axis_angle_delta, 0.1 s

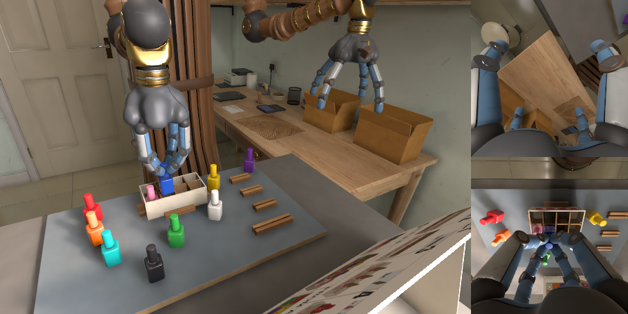R 529 -340 140, 0 -1 -100, 82 57 0, 11, tips 0 -16 178, 14 0 179, 0 15 178, -16 0 178. L 599 222 218, 0 -1 -100, 0 -100 1, 195, tips 0 110 179, 110 0 179, 0 -110 179, -110 0 179. Camera 1020 -528 445, -68 54 -49, 61 79 2

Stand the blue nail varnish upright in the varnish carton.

right position: 0.0 0.0 -0.4; gripper: 0.0; thumb: 0.0 0.8 -0.4; index: -1.5 0.1 -0.8; middle: 0.0 -1.4 -0.8; ring: 1.3 0.0 -0.7
left position: 0.0 0.0 0.0
